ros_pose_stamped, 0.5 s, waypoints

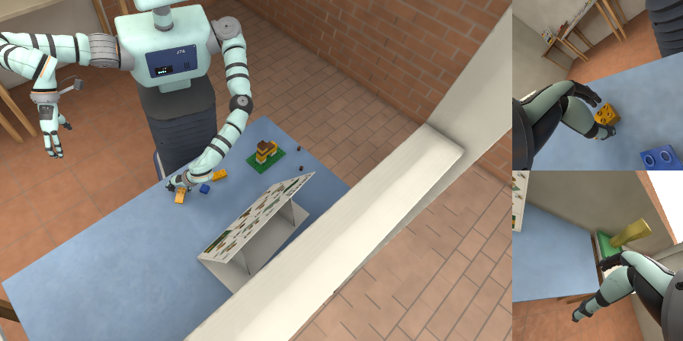R 449 -381 404, 0 0 -100, 94 -34 0, 81, tips 13 -10 103, 18 89 104, 3 89 105. L 484 -105 30, 0 0 -100, 48 88 0, 48, tips 12 -9 105, 18 -69 105, 4 -69 105. Camera 1169 -124 1156, -50 24 -83, 36 93 6
right_pose: {position: {x: 0.4488, y: -0.3805, z: 0.4041}, orientation: {x: -0.820, y: -0.573, z: -0.001, w: 0.001}}
right_gripper: {position: 0.0806}
right_thumb: {thumb_x: 0.0127, thumb_y: -0.0103, thumb_z: 0.1033}
right_index: {index_x: 0.0178, index_y: 0.0890, index_z: 0.1043}
right_middle: {middle_x: 0.0034, middle_y: 0.0895, middle_z: 0.1053}
left_pose: {position: {x: 0.4836, y: -0.1051, z: 0.0304}, orientation: {x: 0.246, y: 0.969, z: -0.001, w: 0.000}}
left_gripper: {position: 0.0480}
left_thumb: {thumb_x: 0.0125, thumb_y: -0.0086, thumb_z: 0.1046}
left_index: {index_x: 0.0176, index_y: -0.0692, index_z: 0.1053}
left_middle: {middle_x: 0.0038, middle_y: -0.0693, middle_z: 0.1049}

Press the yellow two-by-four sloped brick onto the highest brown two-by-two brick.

right_pose: {position: {x: 0.4488, y: -0.3802, z: 0.4042}, orientation: {x: -0.820, y: -0.573, z: -0.001, w: 0.001}}
right_thumb: {thumb_x: 0.0126, thumb_y: -0.0102, thumb_z: 0.1033}
left_pose: {position: {x: 0.4820, y: -0.1046, z: 0.0213}, orientation: {x: 0.246, y: 0.969, z: -0.001, w: 0.000}}
left_gripper: {position: 0.0481}
left_thumb: {thumb_x: 0.0126, thumb_y: -0.0080, thumb_z: 0.1046}
left_index: {index_x: 0.0176, index_y: -0.0693, index_z: 0.1053}
left_middle: {middle_x: 0.0039, middle_y: -0.0694, middle_z: 0.1048}
